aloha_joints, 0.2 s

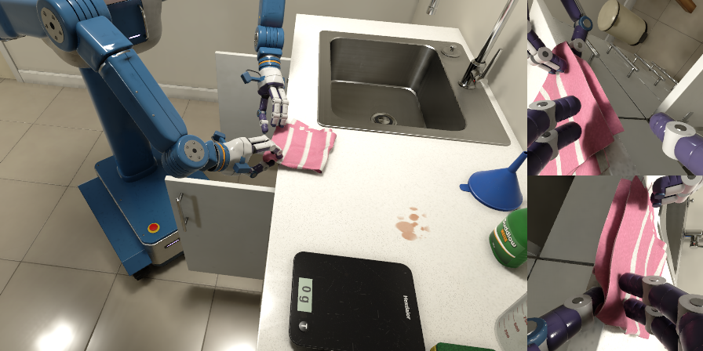R joints 112 -17 60 85 -60 -123, 670 127 922, 10 88 -46, 4 46 89, 9, tips 0 -14 145, 12 11 147, -12 13 147. L joints 143 36 126 126 -27 -168, 569 207 915, 67 -47 -57, -65 0 -76, 54, tips 0 36 145, 12 -35 146, -12 -35 147. Torso joints 671. Camera 1103 -272 1526, -50 43 -75, 62 78 4
[2.504, 0.620, 2.200, 2.207, -0.467, -2.933, 0.43, 0.000, 0.036, 0.145, 0.012, -0.035, 0.146, -0.012, -0.035, 0.147, 1.954, -0.293, 1.056, 1.487, -1.050, -2.146, 0.07, 0.000, -0.014, 0.145, 0.012, 0.011, 0.147, -0.012, 0.013, 0.147, 0.671]

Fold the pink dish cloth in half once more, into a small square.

[2.504, 0.619, 2.200, 2.206, -0.467, -2.931, 0.43, 0.000, 0.037, 0.145, 0.012, -0.035, 0.146, -0.012, -0.035, 0.147, 1.948, -0.289, 1.050, 1.484, -1.051, -2.147, 0.00, 0.000, -0.009, 0.145, 0.012, 0.005, 0.147, -0.012, 0.007, 0.147, 0.671]
